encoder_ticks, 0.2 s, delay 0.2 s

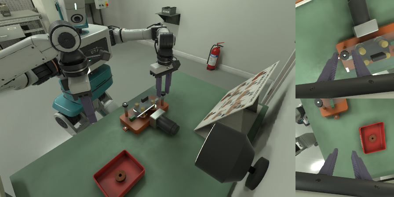R joints 123 62 -93 116 -64 107 8, 355 -274 209, -1 0 -100, 76 -65 0, 41. L joints 96 19 -82 84 -86 100 37, 488 63 117, 1 1 -100, -49 -87 -1, 42. Torso joints 241. Base. Camera 692 -508 575, -35 69 -64, 89 45 -1
3447,2751,993,3365,1325,3262,2138,41,3142,2262,1111,3003,1074,3189,2467,42,241,0,0,2048

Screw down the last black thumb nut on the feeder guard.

3447,2751,993,3365,1325,3262,2138,41,3142,2262,1111,3002,1073,3189,2466,39,241,0,0,2048
